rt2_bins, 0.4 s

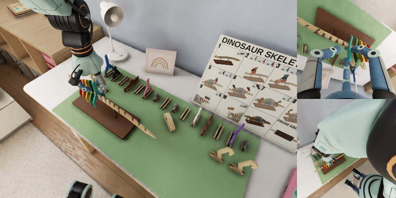R 404 45 169, 2 0 -100, 37 93 1, 34, tips 0 -26 146, 22 12 147, -21 13 147. Base. Camera 69 -253 600, 60 18 -78, 29 -96 0

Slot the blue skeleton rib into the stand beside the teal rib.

0 135 130 156 128 128 128 195 128 128 128 127 127 127 129 127 127 128 128 128
